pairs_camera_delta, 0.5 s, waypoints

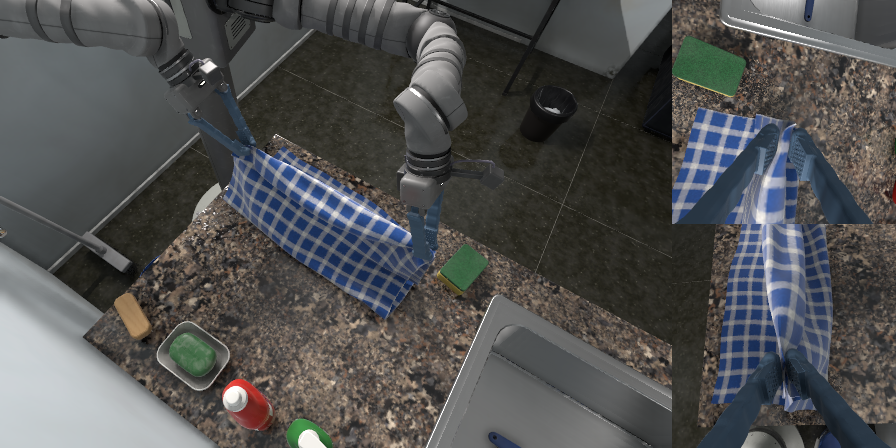R -179 -152 761, 49 63 60, -45 77 -45, 4. L 156 40 674, 12 78 61, -54 57 -62, 11. Camera 774, 4 -48 -87

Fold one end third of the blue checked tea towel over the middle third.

R: position x=-19 y=+26 z=-19 rotation rx=+0.0 ry=+0.0 rz=+1.1 grip=+2 | L: position x=-22 y=+24 z=-24 rotation rx=+0.0 ry=+1.5 rz=-1.4 grip=-6
